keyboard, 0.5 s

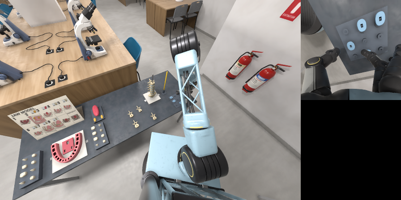R 350 927 598, 0 100 -1, -11 1 99, 62, tips 0 -44 175, 30 125 157, 0 42 178, -30 125 157. Camera 998, 0 84 54, 100 0 0

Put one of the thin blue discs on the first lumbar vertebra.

> f12 x13 thumb 0 8 1 middle 0 -5 0
